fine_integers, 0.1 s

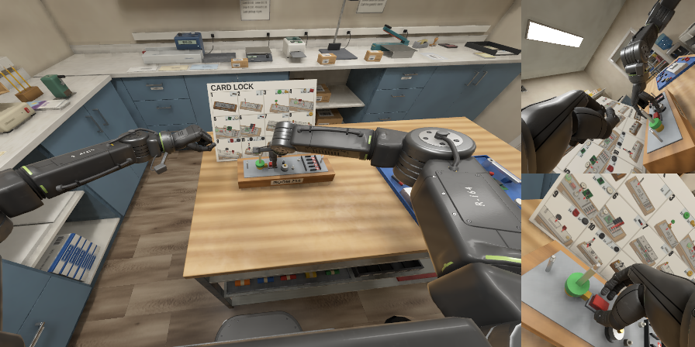R 609 -95 73, -2 1 -100, 100 -4 -2, 23, tips 12 21 105, 20 57 105, 6 57 105, -8 34 55, -18 33 50. L 597 107 171, 29 -62 -73, -24 69 -68, 0, tips 29 -54 85, 17 -35 54, 4 -34 54, -8 -32 49, -19 -32 46. Base. Head -5 48. Camera 134 -6 545, 66 -6 -75, -9 -100 0
60892,-9473,7309,-22502,-21651,172,2321,1245,2134,10460,1977,5681,10519,556,5748,10535,-804,3416,5512,-1769,3252,4966,59652,10717,17058,-5007,27134,-10538,0,2935,-5449,8548,1685,-3474,5356,442,-3398,5367,-822,-3178,4917,-1871,-3169,4600,0,0,0,-859,8377

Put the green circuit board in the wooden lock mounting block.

60827,-9853,9563,-22500,-21657,173,2347,1259,2116,10462,1973,5676,10521,551,5777,10535,-806,3371,5437,-1736,3258,4922,59641,10705,17064,-5006,27132,-10540,0,2895,-5520,8541,1689,-3472,5344,442,-3401,5360,-837,-3197,4969,-1827,-3116,4592,0,-8,0,-861,8377
